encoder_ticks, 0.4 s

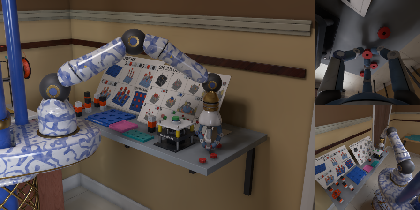R joints 17 54 -11 70 11 57 35, 596 -228 26, 0 0 -100, 43 -90 0, 21, tips 0 -18 146, 16 8 146, -17 9 146. Torso joints 498. Base. Camera -137 -1352 583, 40 87 -28, 91 -41 0
2238,2666,1920,2845,2173,2692,2450,21,0,-18,146,16,8,146,-17,9,146,498,0,0,2048

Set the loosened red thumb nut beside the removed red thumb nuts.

2236,2678,1916,2845,2179,2681,2470,7,0,-17,145,14,7,146,-15,8,146,498,0,0,2048
